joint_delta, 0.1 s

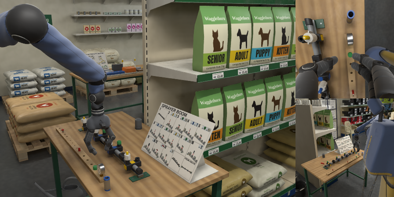R joints 69 121 -104 117 -57 -4 -44, 174 -798 984, 0 0 -100, -60 80 0, 40, tips 0 -32 176, 15 31 178, -15 30 178. Torso joints 893. Base. Camera -946 -1317 1584, 93 23 -28, 24 -97 -1

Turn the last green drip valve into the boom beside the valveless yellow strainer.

R492493474517531478448500t500500500i500500500m500500500 B500500500
